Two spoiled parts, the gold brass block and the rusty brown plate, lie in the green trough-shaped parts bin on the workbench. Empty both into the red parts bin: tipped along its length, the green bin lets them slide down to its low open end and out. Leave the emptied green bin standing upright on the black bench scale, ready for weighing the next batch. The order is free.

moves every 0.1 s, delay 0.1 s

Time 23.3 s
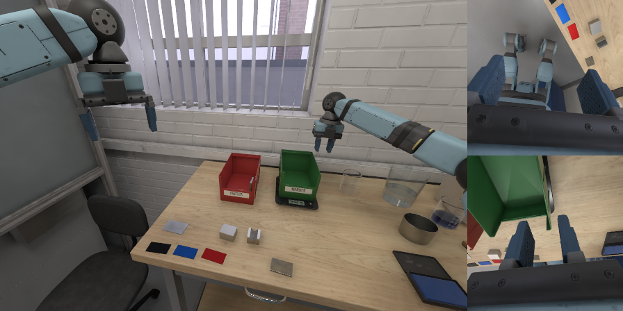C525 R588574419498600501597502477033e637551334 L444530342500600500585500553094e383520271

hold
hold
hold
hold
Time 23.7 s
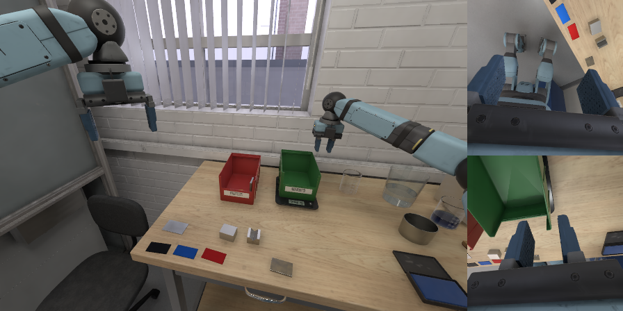C525 R588574419498600501597502477033e637551334 L444530342500600500585500553094e383520271

done
